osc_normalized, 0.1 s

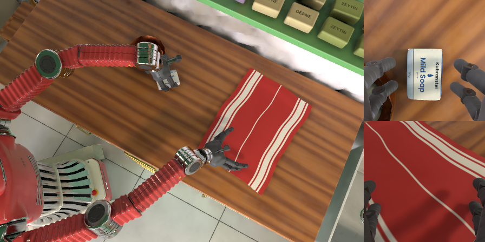R 940 -134 38, 81 2 -59, 3 -100 0, 126, tips 18 -74 147, 18 74 147, -18 74 147, -18 -74 147. L 781 219 66, 28 6 -96, -3 -100 -7, 78, tips 19 47 147, 18 -47 147, -18 -47 146, -18 47 146. Camera 698 -246 1159, 7 24 -97, 96 -29 0

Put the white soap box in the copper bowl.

[0.000, 0.000, 0.000, 0.000, 0.000, 0.000, -1.00, 0.000, 0.000, 0.000, 0.000, 0.000, 0.000, 0.000, 0.000, 0.000, 0.000, 0.000, 0.000, 0.002, 0.000, -0.029, 0.003, 0.015, 0.000, -0.24, 0.000, 0.000, 0.000, 0.000, 0.000, 0.000, 0.000, 0.000, 0.000, 0.000, 0.000, 0.000]
